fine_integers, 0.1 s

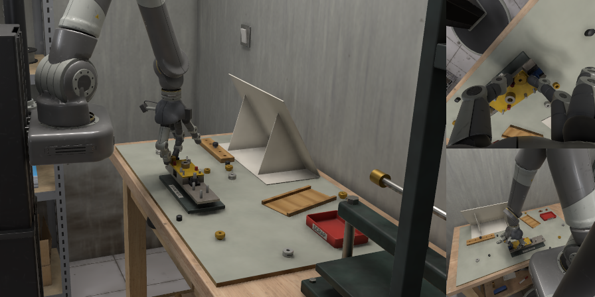R 357 207 105, 0 1 -100, 61 79 1, 29, tips 0 -28 176, 30 119 162, 0 24 178, -30 124 157. Base. Camera 55 -1498 707, 25 91 -32, 97 -25 3
35702,20663,10458,10196,29696,135,2912,0,-2807,17620,3034,11948,16159,0,2435,17757,-3034,12441,15692,0,0,0

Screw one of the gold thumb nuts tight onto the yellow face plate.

35704,20675,10448,6369,30756,135,3203,0,-2761,17611,3034,12274,15837,0,2734,17857,-3034,12448,15684,0,2,2
